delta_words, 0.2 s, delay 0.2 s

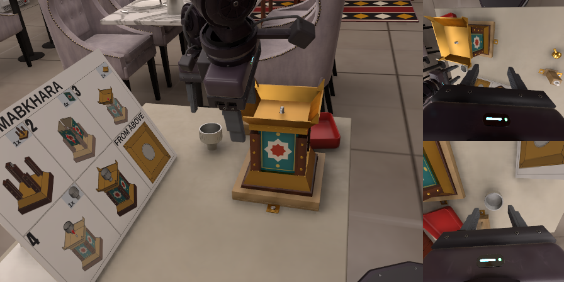R -37 426 833, 0 100 2, -96 -1 29, 64. L 25 285 528, 11 94 33, -29 35 -89, 65. Camera 1296, -4 53 85, 100 8 0

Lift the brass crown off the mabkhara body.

R right 5 up 32 away 4 tipnear 1 close 7 L right 23 down 9 away 25 tipaway 7 tipright 2 close 14
